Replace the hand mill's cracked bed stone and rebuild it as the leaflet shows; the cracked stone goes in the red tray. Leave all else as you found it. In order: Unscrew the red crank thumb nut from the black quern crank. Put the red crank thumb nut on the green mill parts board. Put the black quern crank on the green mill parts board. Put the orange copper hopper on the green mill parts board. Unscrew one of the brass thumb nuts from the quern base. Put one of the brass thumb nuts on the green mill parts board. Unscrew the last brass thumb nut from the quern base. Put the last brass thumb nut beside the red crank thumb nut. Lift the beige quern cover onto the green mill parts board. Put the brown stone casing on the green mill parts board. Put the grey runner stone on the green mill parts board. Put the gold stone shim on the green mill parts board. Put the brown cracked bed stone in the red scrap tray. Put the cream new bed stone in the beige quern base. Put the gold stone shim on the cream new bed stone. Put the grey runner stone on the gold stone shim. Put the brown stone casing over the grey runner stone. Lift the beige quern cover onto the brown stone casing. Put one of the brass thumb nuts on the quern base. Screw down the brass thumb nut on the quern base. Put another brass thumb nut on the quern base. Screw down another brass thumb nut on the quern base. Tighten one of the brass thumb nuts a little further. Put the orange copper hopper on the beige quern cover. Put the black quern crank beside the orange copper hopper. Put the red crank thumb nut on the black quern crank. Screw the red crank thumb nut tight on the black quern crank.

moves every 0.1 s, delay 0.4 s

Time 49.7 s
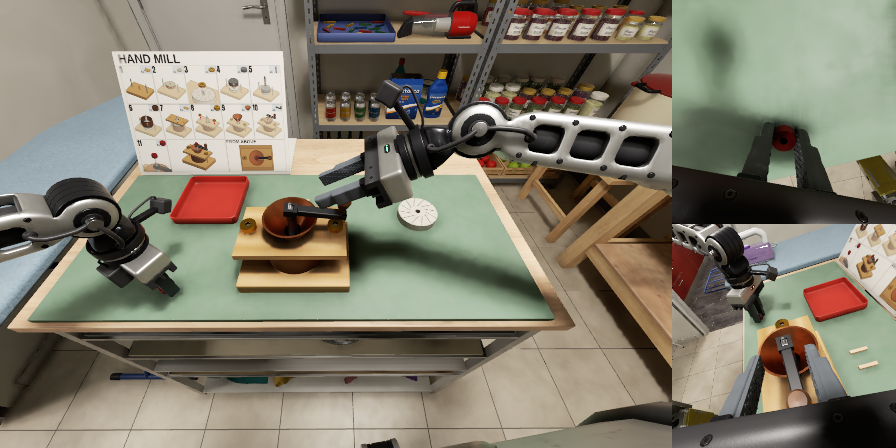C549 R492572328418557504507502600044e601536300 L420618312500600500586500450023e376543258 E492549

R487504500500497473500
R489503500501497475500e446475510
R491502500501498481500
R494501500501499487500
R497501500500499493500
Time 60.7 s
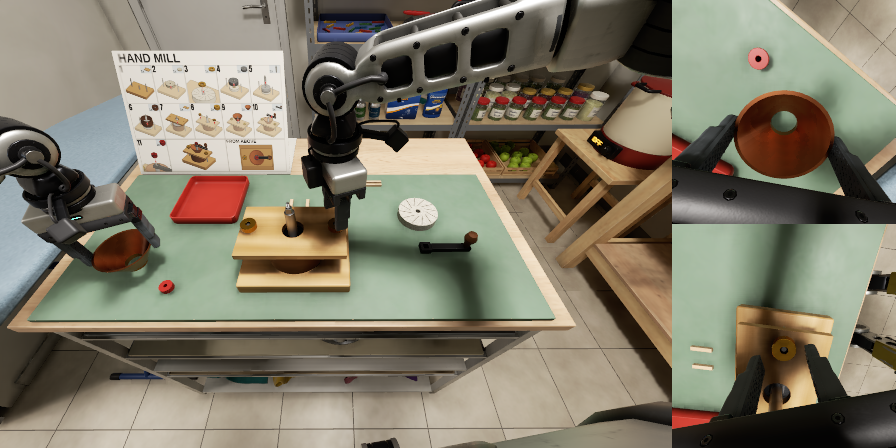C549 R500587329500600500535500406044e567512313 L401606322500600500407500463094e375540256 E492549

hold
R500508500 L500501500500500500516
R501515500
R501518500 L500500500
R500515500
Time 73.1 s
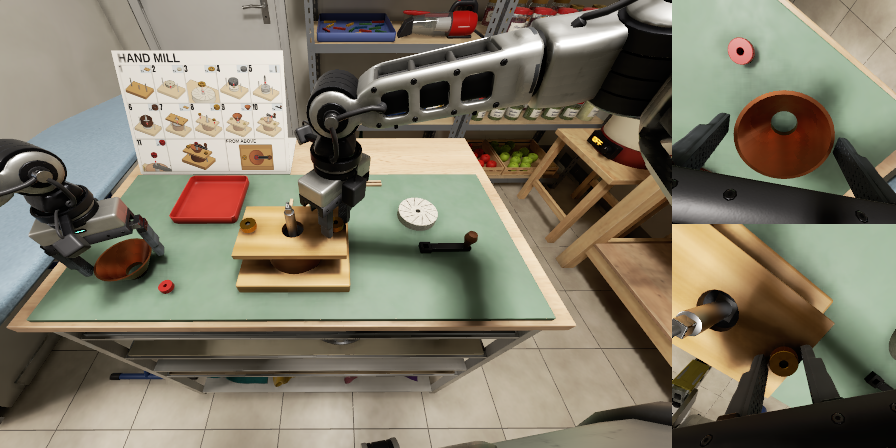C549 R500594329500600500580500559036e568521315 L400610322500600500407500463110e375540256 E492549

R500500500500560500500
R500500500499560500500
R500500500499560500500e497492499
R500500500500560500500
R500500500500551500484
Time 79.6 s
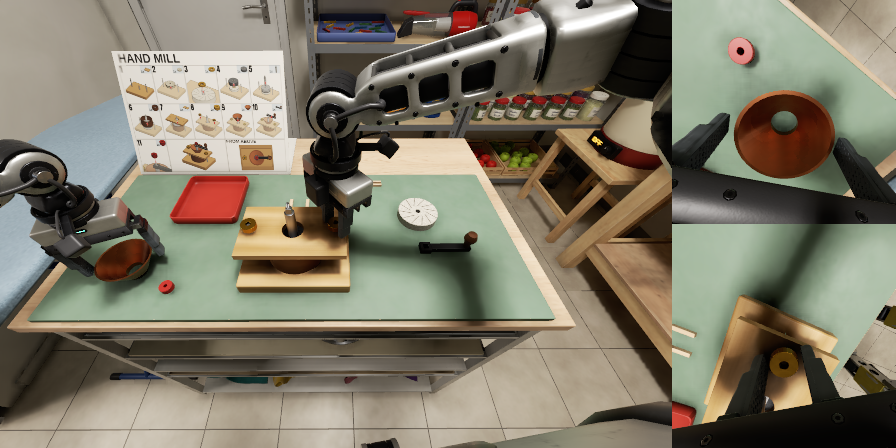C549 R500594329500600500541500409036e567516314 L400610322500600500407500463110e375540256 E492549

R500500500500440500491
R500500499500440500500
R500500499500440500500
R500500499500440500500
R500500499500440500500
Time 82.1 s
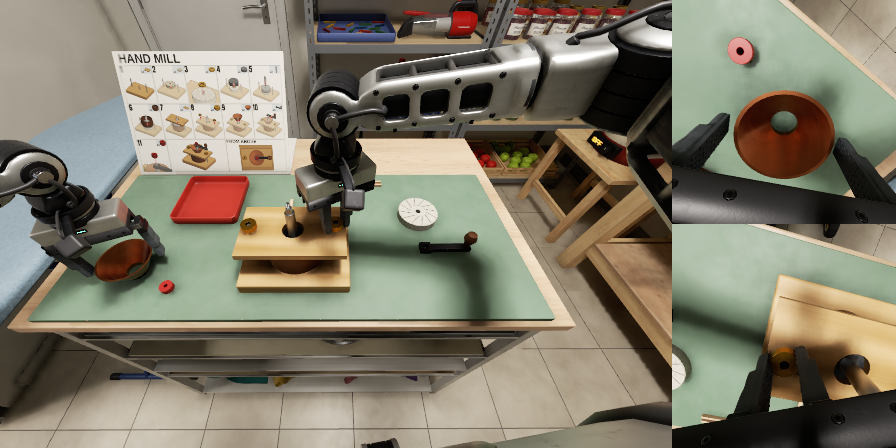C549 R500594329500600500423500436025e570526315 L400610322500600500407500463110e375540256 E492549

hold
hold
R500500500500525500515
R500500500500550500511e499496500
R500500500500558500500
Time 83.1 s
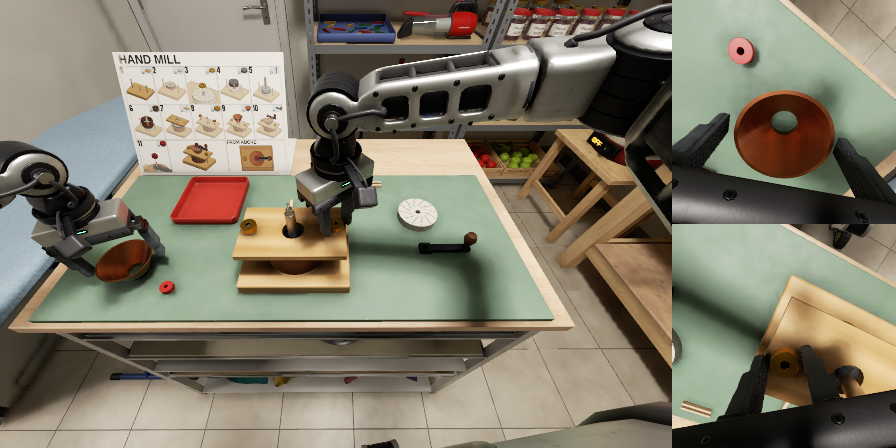C549 R500594329500600500409500458036e570526315 L400611322500600500407500463110e375540256 E492549

R500500500500559500500
R500500500500559500500
R499500500500559500500e498496500
R500500500500559500500
R500500500500559500500
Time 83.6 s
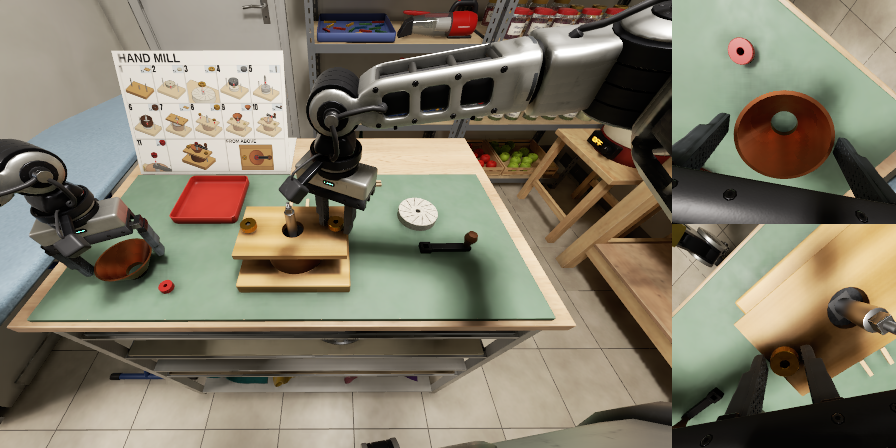C549 R500593329500600500422500563036e569524315 L400610322500600500407500463110e375540256 E492549

R501500500500559500500
R500500500500559500500e500493499
R500500500500559500500
R500500500500559500500
R500500500500559500500
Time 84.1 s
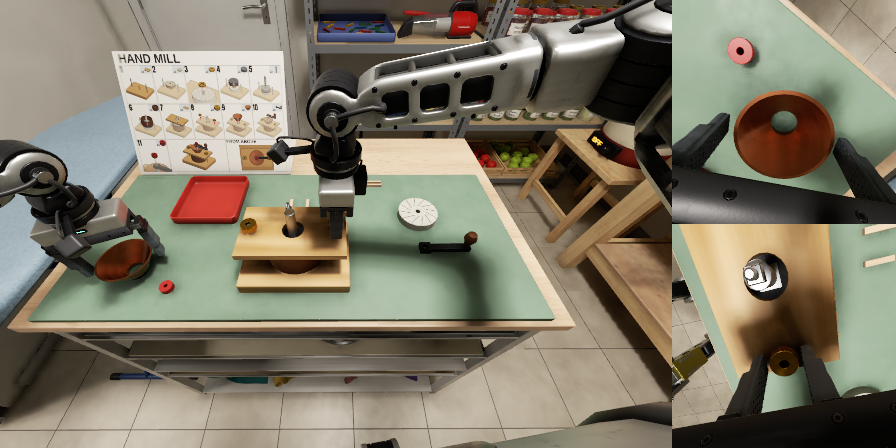C549 R500593329500600500521500598036e569523315 L400610322500600500407500463110e375540256 E492549

R500500500500559500500
R500500500500559500500
R500500500500559500500e497492499
R500500500500559500500
R500500500500559500500
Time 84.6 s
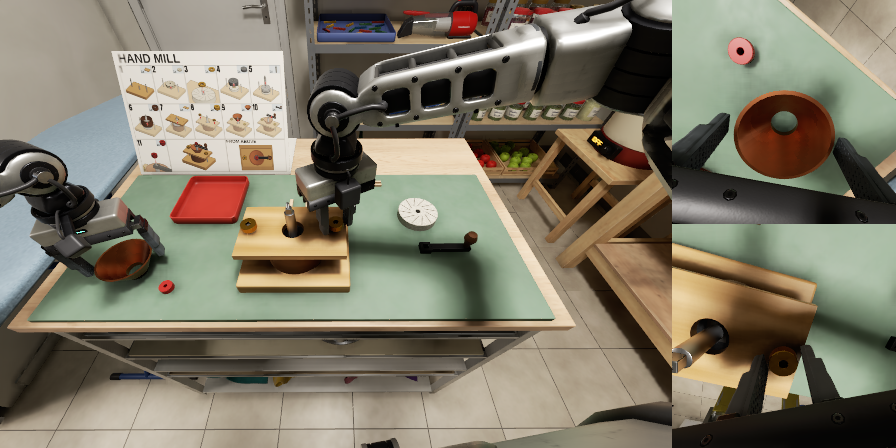C549 R500593329500600500597500525036e568520315 L400610322500600500407500463110e375540256 E492549

R500500500500558500500
R500499500499558500500
R500500500499551500484
R500500500500510500500
R500500500500466500500e500500500
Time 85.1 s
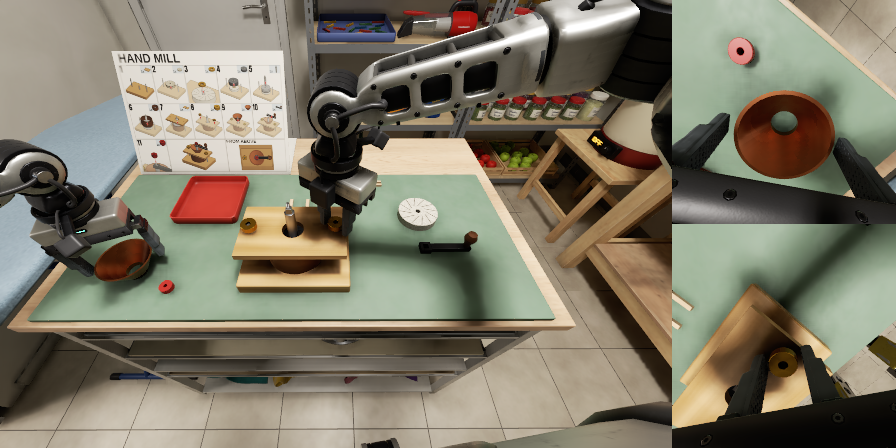C549 R500593329500600500566501425036e567517314 L400610322500600500407500463110e375540256 E492549

R500500500500445500491
R500500500501441500500
R500500499500441500500
R500500499500441500500
R500500499500441500500
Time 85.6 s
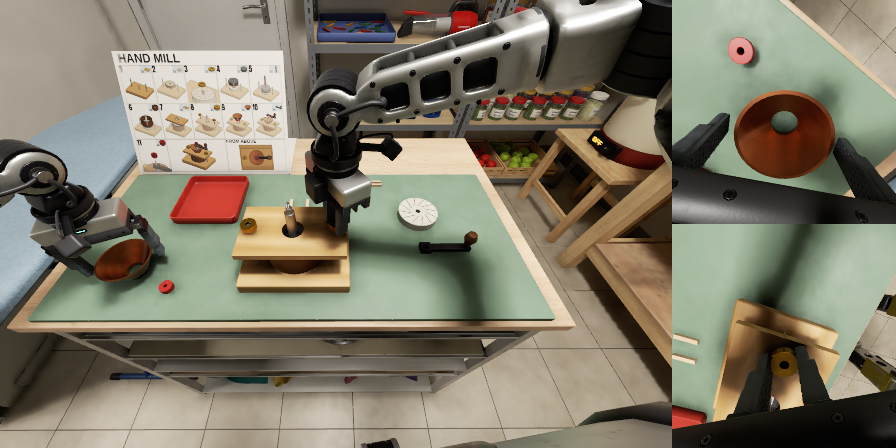C549 R500593329500600500569500428025e567517314 L400610322500600500407500463110e375540256 E492549

R500500499500441500500
R500500499500441500500e501501500
R501500499500441500500
R501500499500441500500
R501500499500441500500
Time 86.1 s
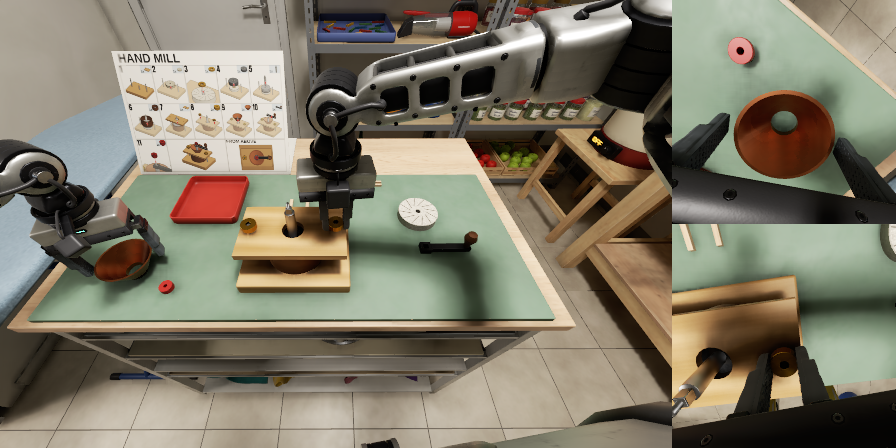C549 R500593329500600500598500519025e568520315 L400610322500600500407500463110e375540256 E492549

R501500500500441500500
R501500500500441500500
R501500500500441500500e502502500
R501500500500441500500
R501500500500442500500
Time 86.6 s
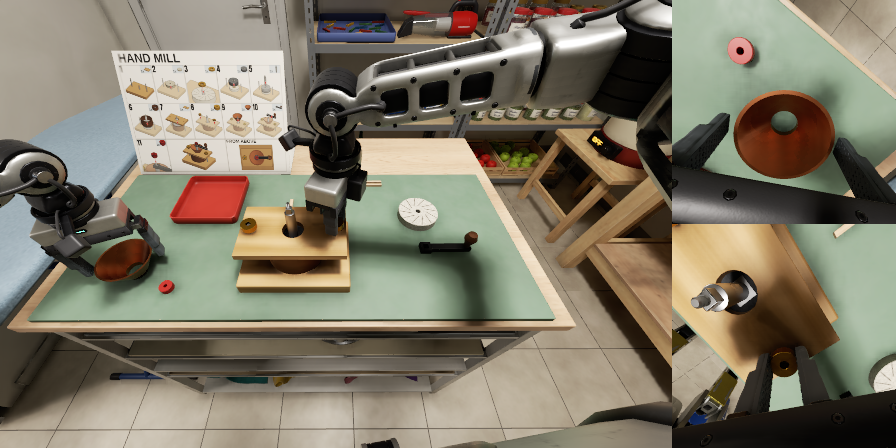C549 R500593329500600500527500596025e568522315 L400610322500600500407500463110e375540256 E492549

R501500500500442501500
R501500500500441500500
R501500500500441500500e500500500
R500500501500441500500
R500500501500441500500
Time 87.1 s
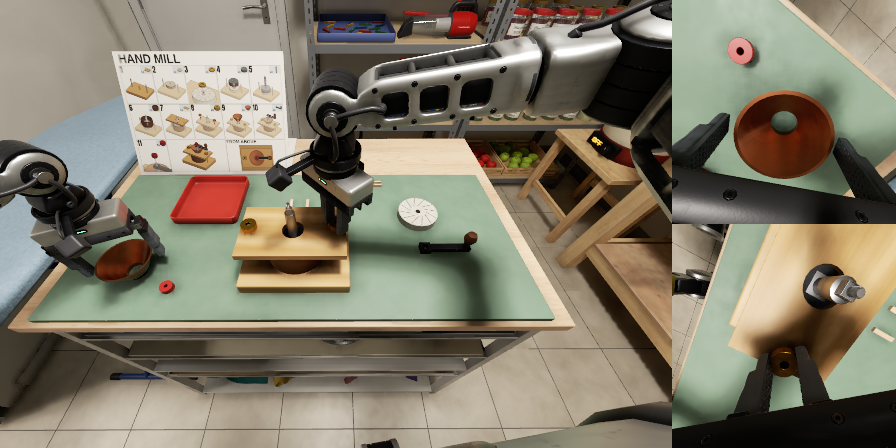C549 R500593329500600500420500560025e570525315 L400610322500600500407500463110e375540256 E492549

R500500500501441500500
R500500500501441500500
R500500500500441500500
R500500500500445500500e499499500
R500498500500466500500
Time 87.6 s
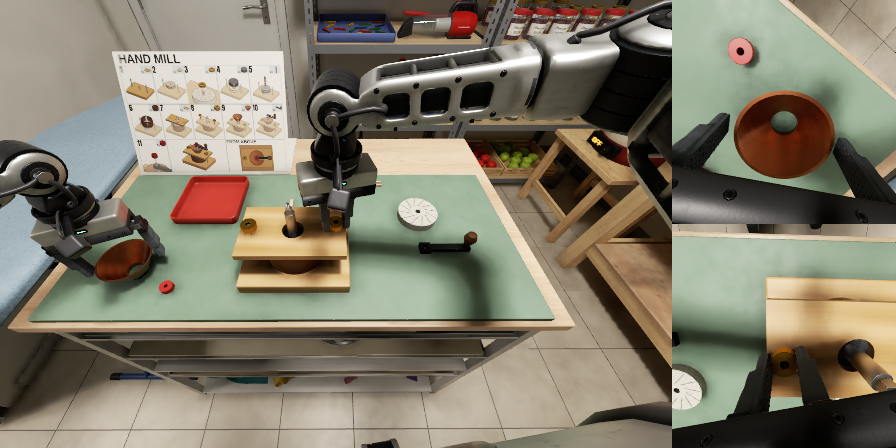C549 R500593329500600500411500455025e570526315 L400610322500600500407500463110e375540256 E492549

R500496500500488500500
hold
R500498500
hold
hold
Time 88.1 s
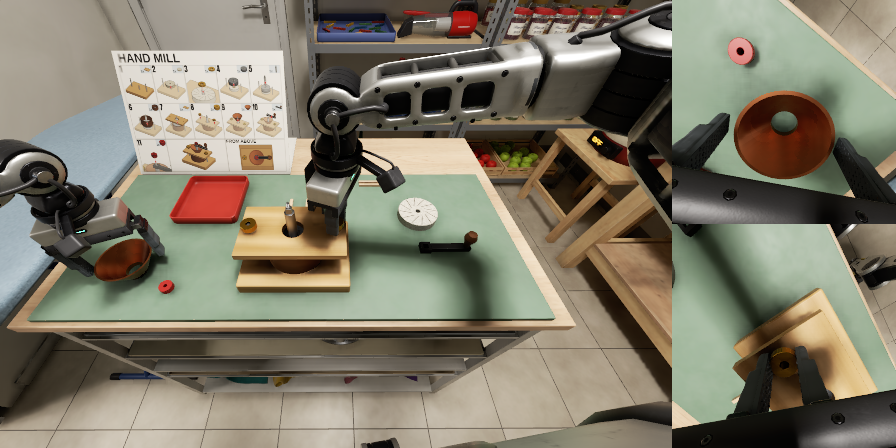C549 R500592329500600500465500406025e570526315 L400610322500600500407500463110e375540256 E492549

R501492502500501500500 L500491500
R503485506500505500500 L503481500500501500500
R510485516500517500500 L513473502500507500500
R517491527500530500500 L524471503500513500460
R523503536500538500500 L536472505499518500460
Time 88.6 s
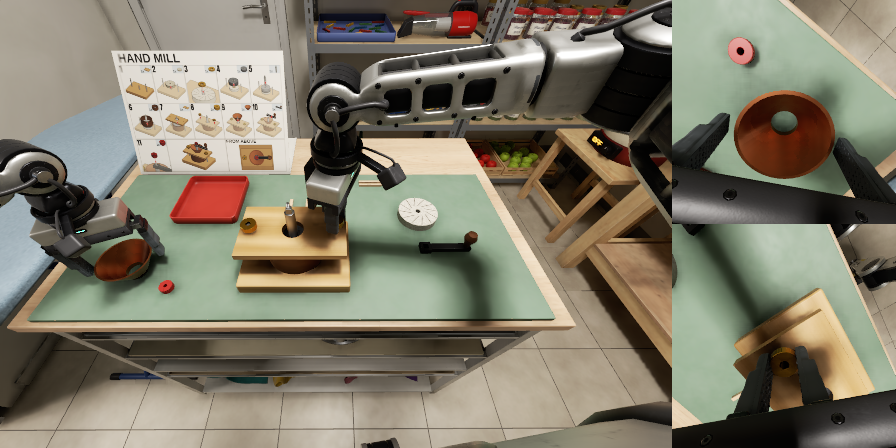C549 R500591329500600500465500406025e570525315 L400609322500600500407500463110e375540256 E492549

R525514538500541500500 L543476506499521500460
R523525536500539500500 L546480507500523500474
R520533532501535500500 L547483506500524499500
R516540526501528499500 L548486506500524499500e518492529
R512544519500520500500 L548488506500525500500e521491530
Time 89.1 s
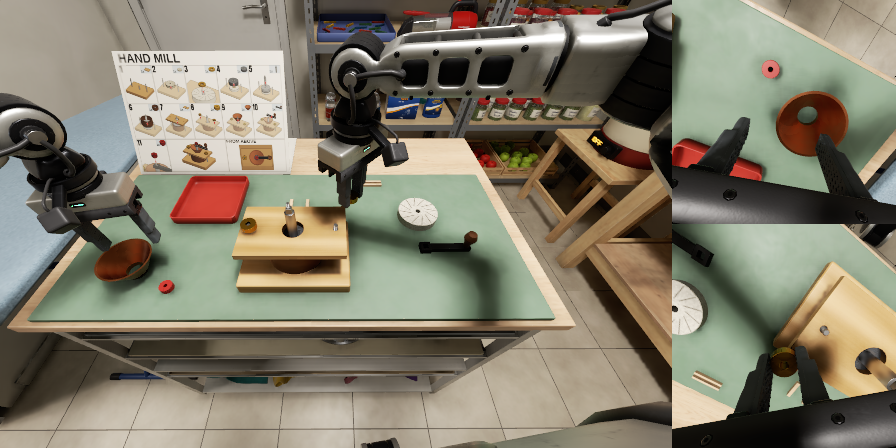C549 R509589344500600500421499439025e575525314 L415594324500600500401500488058e377536262 E492549

R507541511500511500500 L549490506500525500500e524495532
R503535505501505500500e494515501 L549492507500525500500
R500525502 L546494507500523500500
R500516500 L541498505500521500500
R500508499 L530503503500515499500
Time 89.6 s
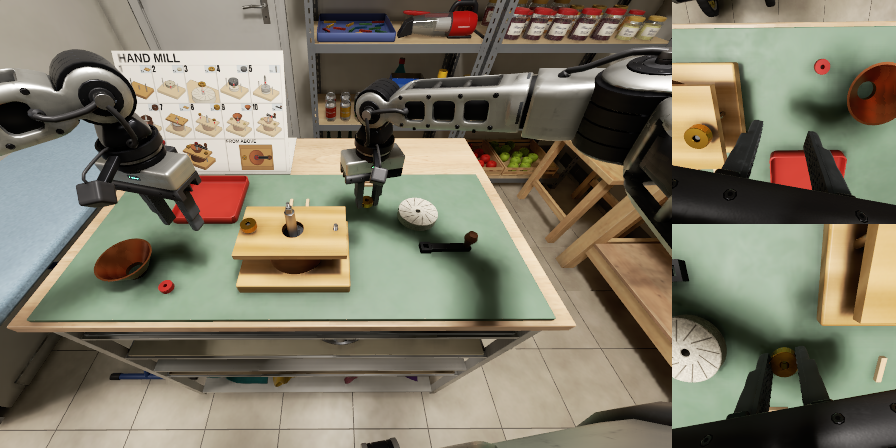C549 R518610356500600499402500481025e573536314 L441586327500600500406500534044e388533278 E492549

L519506502500509499500
L509505501500505500500
hold
hold
R499501500
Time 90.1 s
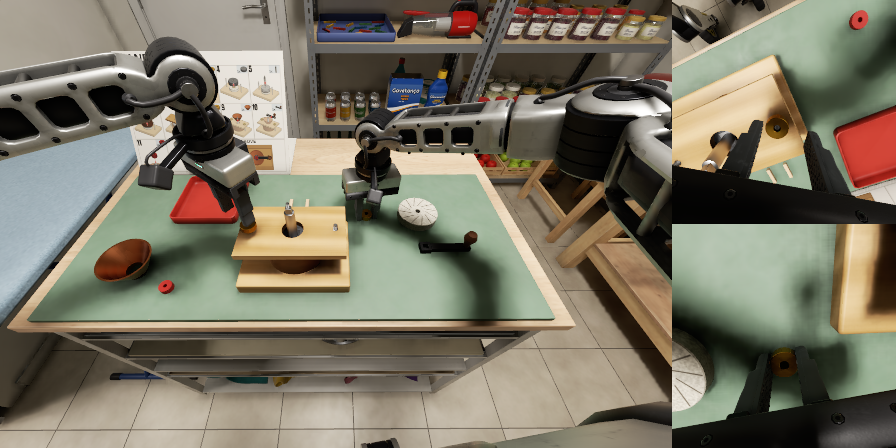C549 R518618357500600500402500483025e572539315 L460586329500600500422500562044e400533289 E492549

R499501500500500500519 L500501501
L500507501
R500501500 L499514500
L500517499
L500516499
L500510500
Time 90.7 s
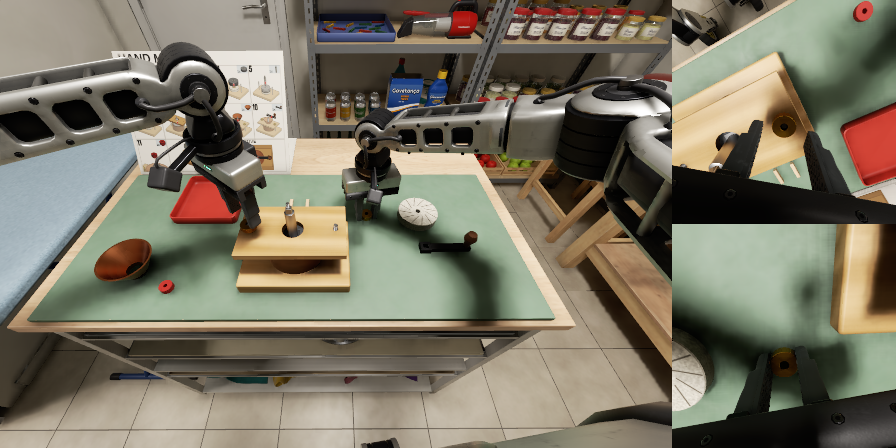C549 R518618356500600500402500482044e571539315 L461587329500600500423500564044e401534289 E492549

hold
hold
L500499500500500499476
hold
L500500500
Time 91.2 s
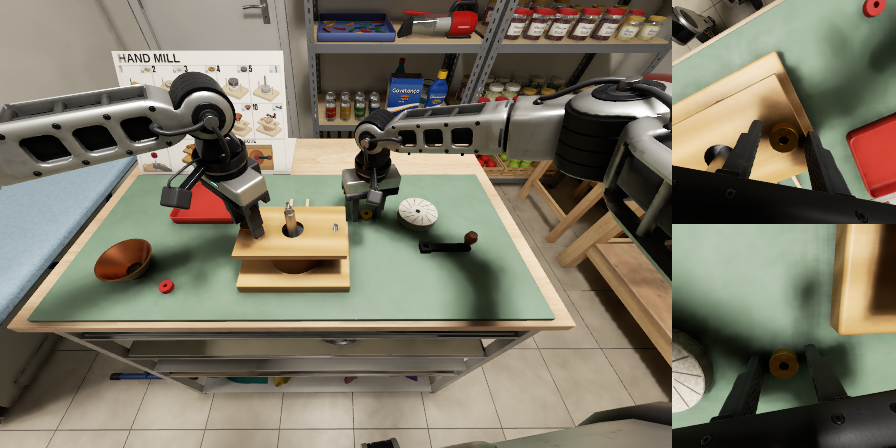C549 R518618356500600500402500483044e572540315 L461594329500600500423500564044e401537289 E492549

hold
hold
L500500500500500500490
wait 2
L500500500500475500500
L500500500500451500500
L500500500500442500500
L500500500500442500500
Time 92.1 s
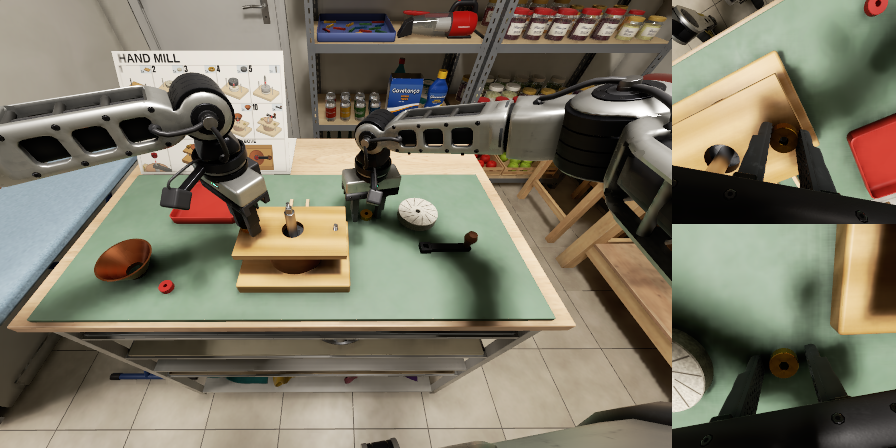C549 R518618356500600500402500483044e572539315 L461594329500600500423500564027e400537289 E492549

L500500500500442500500
L500500500500441500500
L500500500500441500500
L499500500499442500500
L499500500499442500500
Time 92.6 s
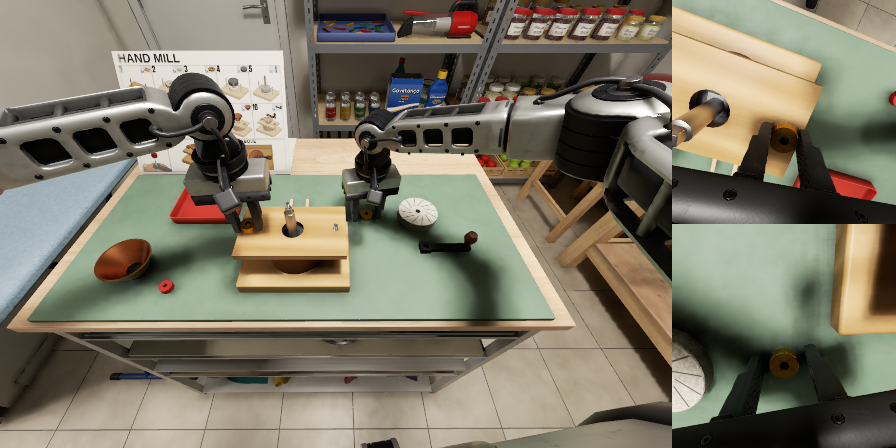C549 R518618356500600500402500483044e572539315 L461594329500600500405500469027e400538289 E492549

L499500500500441500500
L499500500500441500500
L499500500500441500500e500499500
L499500500500441500500
L499500500500442500500
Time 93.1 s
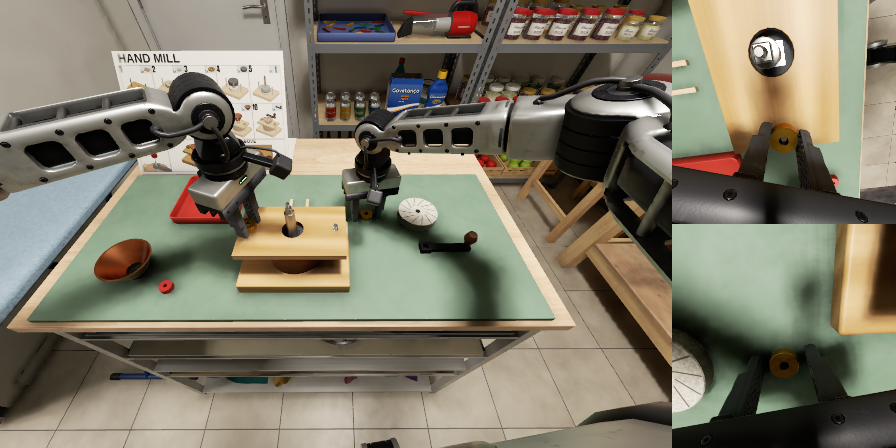C549 R518618356500600500402500483044e572539315 L461594329500600500484500401027e400540289 E492549

L499500500499442500500
L499500500499441500500
L499500499500441500500
L499500499500442500500
L500500499499442500500
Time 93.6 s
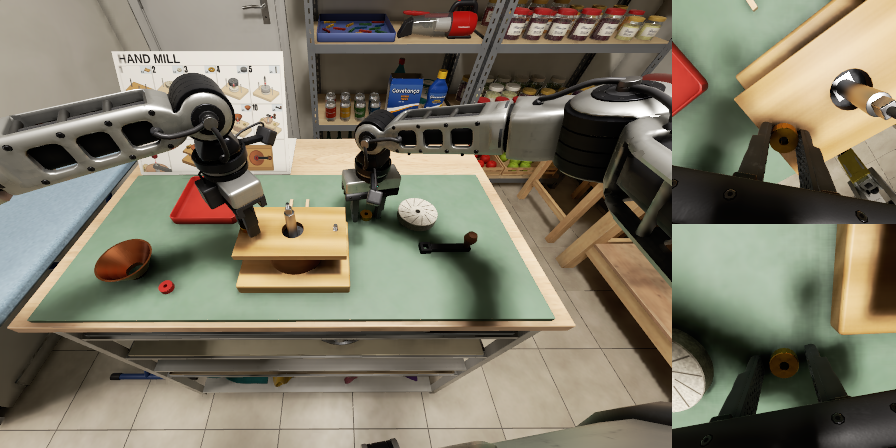C549 R518618356500600500402500483044e571540315 L461594329500600500581500441027e401541289 E492549

L500500499499441500500
L500500499499441500500
L500500499500442500500e500500500
L500500500500442500500
L500500500500441500500
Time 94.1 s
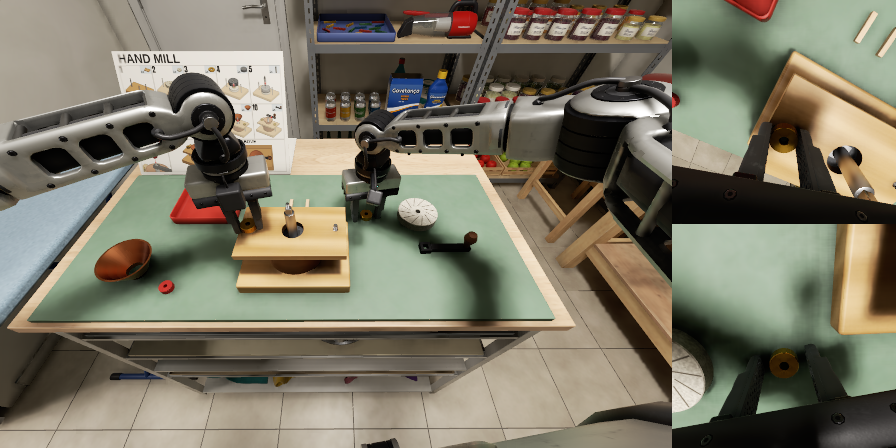C549 R518618356500600500402500483044e572540315 L461594329500600500589500545027e401543289 E492549

L500500500500441500500
L500500500500446500500
L500500500500466500500
L500500500500487500500
hold
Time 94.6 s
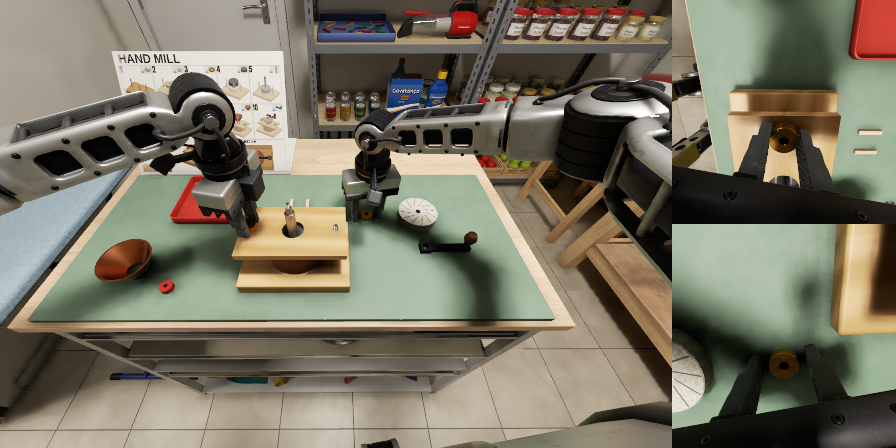C549 R518618356500600500402500483044e572540315 L461594329500600500501500600027e401544289 E492549

hold
L500500500500525500515
L500500500500550500509
L500500500500559500500
L500500500500560500500
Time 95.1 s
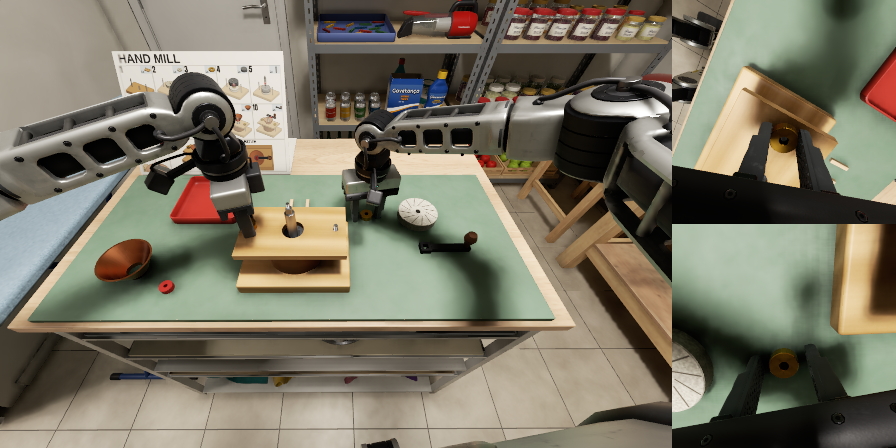C549 R518618356500600500402500483044e572540315 L461594329500600500470500596027e401545289 E492549

L500500500500560500500
L500500500500560500500
L500500500500560500500
L500500500500560500500
L500500500500560500500
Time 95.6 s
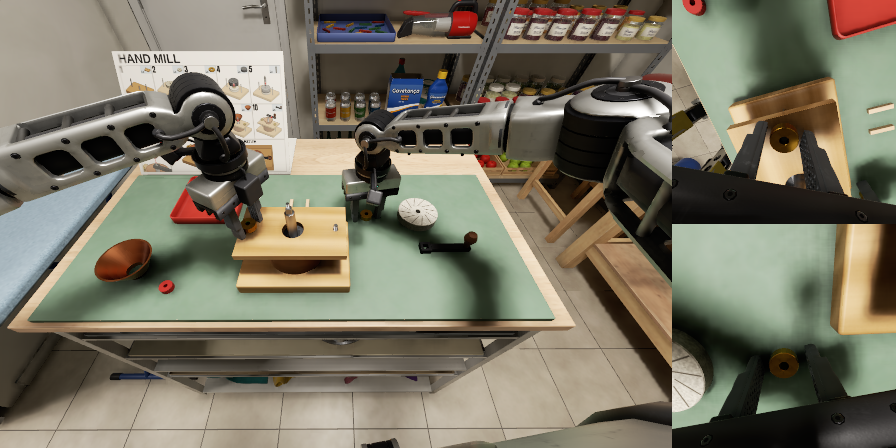C549 R518618356500600500402500483044e572540315 L461594329500600500558500581036e401544289 E492549

L500500500500560500500
L500500500500559500500e499495500
L500500500500559500500
L500500500500560500500
L500500500500560500500
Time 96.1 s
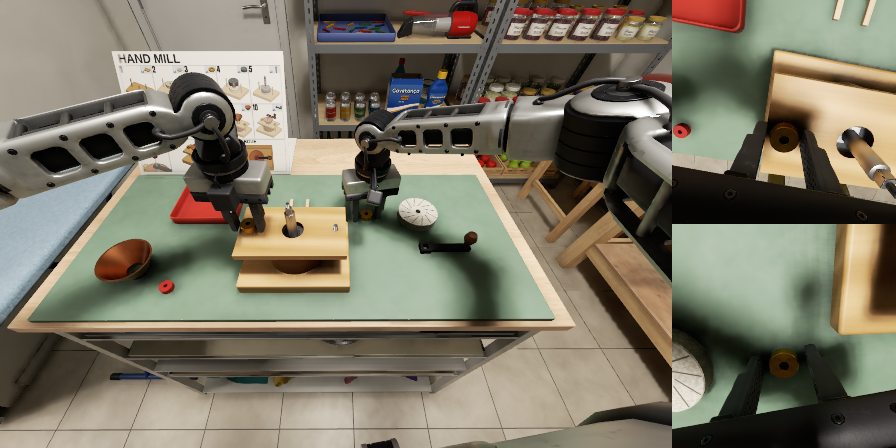C549 R518618356500600500402500483044e572540315 L461594329500600500596500472036e401542289 E492549

L500500500500560500500
L500500500500560500500
L500500500500560500500
L500500500500560500500
L500500500500559500500
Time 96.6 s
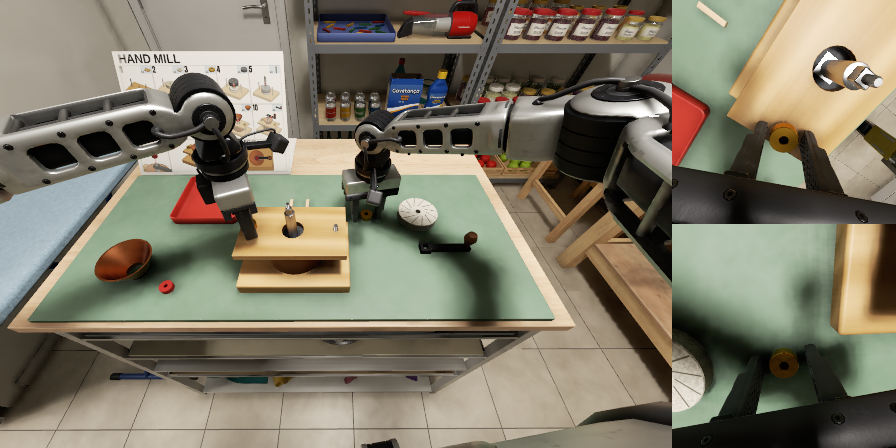C549 R518618356500600500402500483044e572540315 L461594329500600500516500401036e401540289 E492549

L500500500500559500500
L500500500500560500500
L500500500500560500500
L500500500500560500500
L500500500500560500500
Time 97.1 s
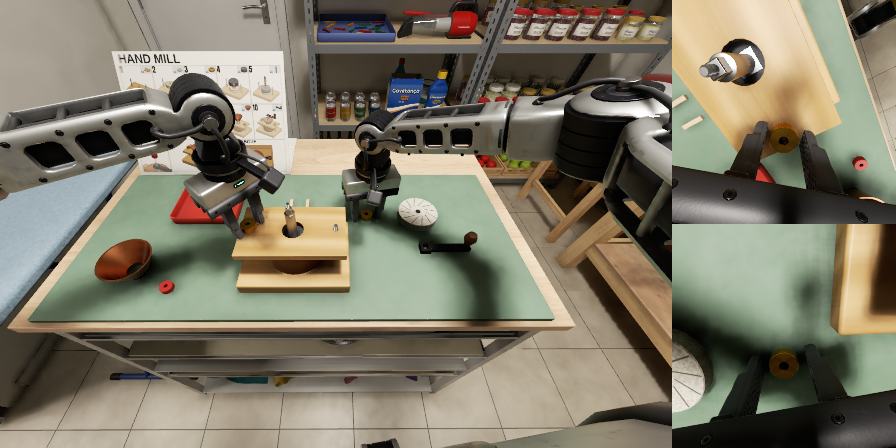C549 R518618356500600500402500483044e572540315 L461594329500600500426500433036e401539289 E492549

L499500500500560500500
L499500500500551501484e502494502
L500500500500510501500
L501499500500466500500
L500499501500444500500
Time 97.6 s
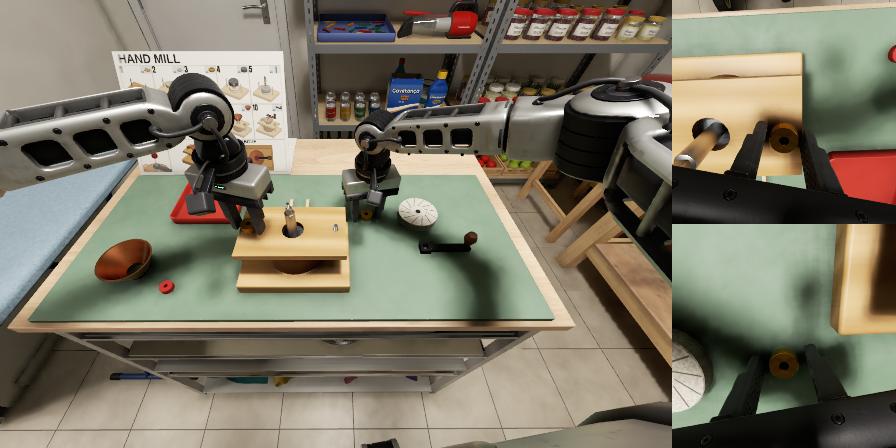C549 R518618356500600500402500483044e572540315 L461594329501600500413500549036e400538289 E492549

L500499501500440500500
L500499501500440500500
L500499501500440500490
L499499501500440500500
L499499501500440500500
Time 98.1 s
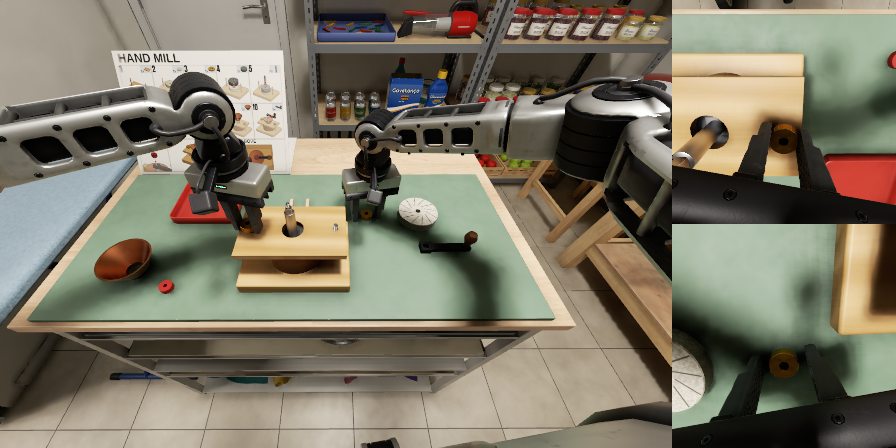C549 R518618356500600500402500483044e572539315 L461594329500600500400500501027e401538289 E492549

L499499501500440500500
L499499501500440500500
L499499500500439500500
L499499500500439501500e500499500
L499499500500440501500
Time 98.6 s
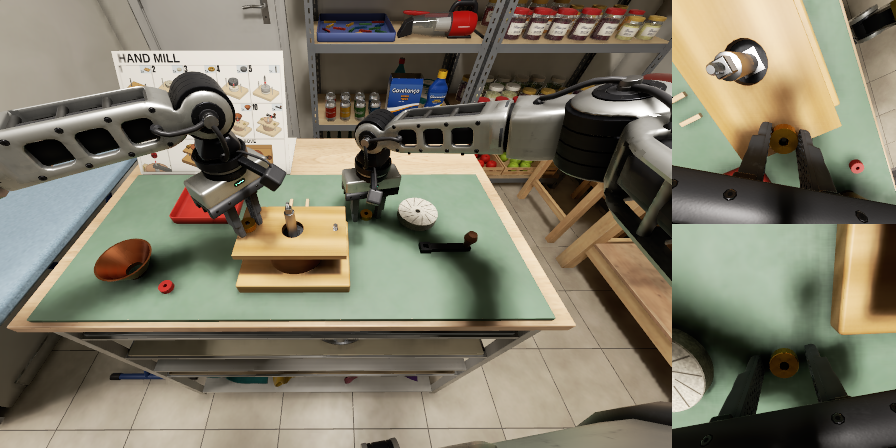C549 R518618356500600500402500483044e572539315 L461594329500600500455500411027e401539289 E492549

L499499500500440500500
L499499499500440500500
L499499499500440500500
L499499499500440500500
L499499499499441500500
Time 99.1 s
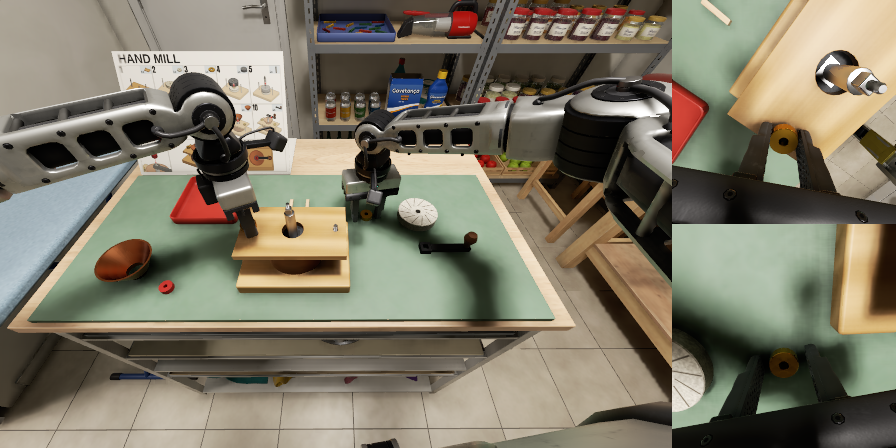C549 R518618356500600500402500483044e572540315 L461594329500600500562500421027e401540289 E492549

L499499499499441500500
L500499499500440500500e500501500
L500499499500440500500
L500499499500440500500
L500499499500440500500
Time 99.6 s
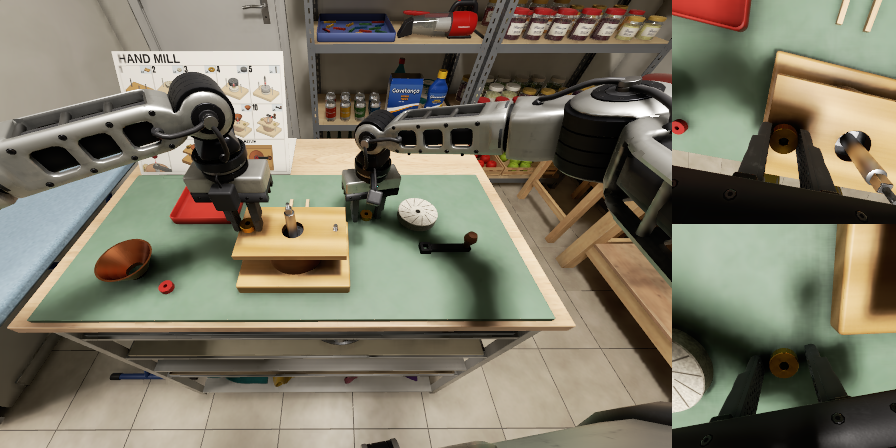C549 R518618356500600500402500483044e571540315 L461594329500600500600500510027e401542289 E492549

L500499499500440500500
L501499499500440500500
L501499500500444500500e500500500
L501499500500465500500
hold
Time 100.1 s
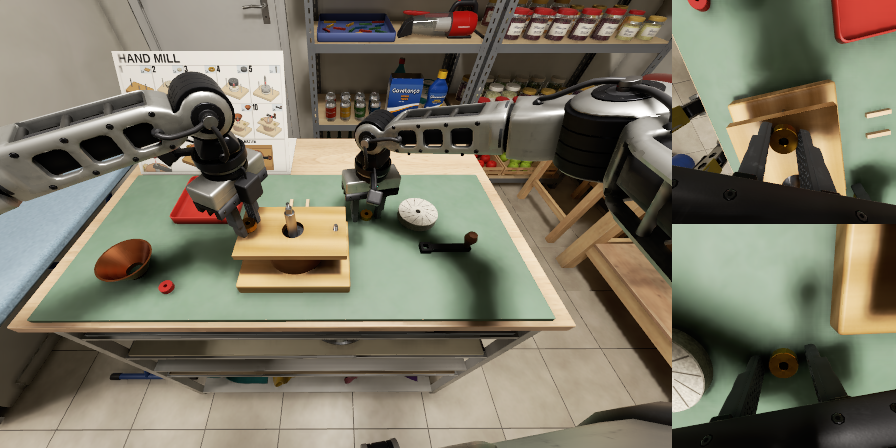C549 R518618356500600500402500483044e572540315 L460594329500600500534500594027e401543288 E492549

L501499500500498500500
hold
hold
L501499500500525499515
L501499500500550500509
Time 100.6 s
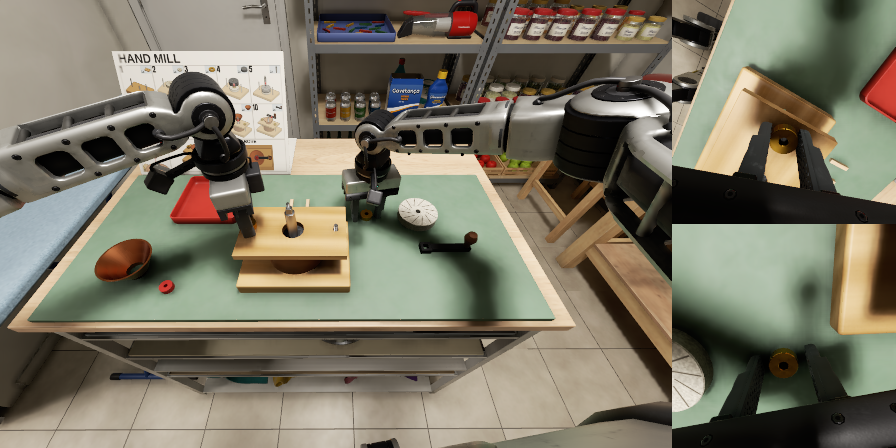C549 R518618356500600500402500483044e572540315 L461594329500600500470500595027e401544289 E492549

L500500500500560500500
L500501500500560500500
L499500500500560500500
L499500500500560500500
L499500500500559500500
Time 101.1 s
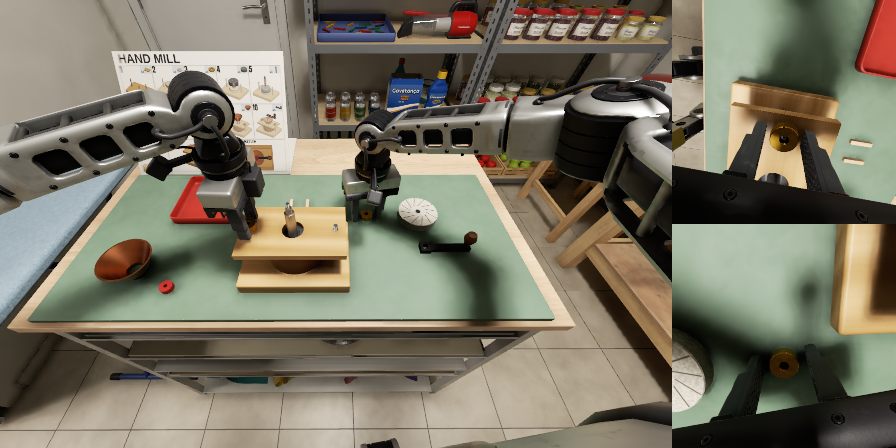C549 R518618356500600500402500483044e572540315 L461594329500600500528500596036e401543289 E492549

L500500500500559500500
L500500500500560500500
L500500500500560500500
L500500500500560500500
L500500500500560500500
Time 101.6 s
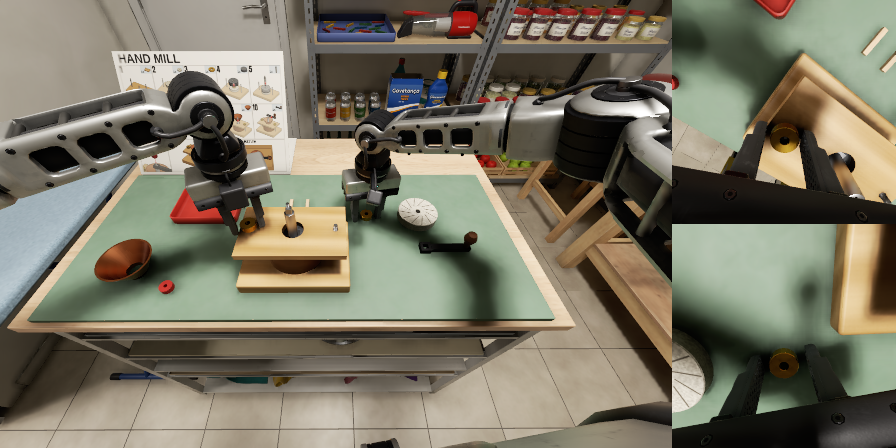C549 R518618356500600500402500483044e572540315 L461594329500600500599500517036e401542289 E492549

L500500500500560500500
L500500500500560499500
L500500500500560499500e499494500
L500500500500559500500
L500500500500559500500
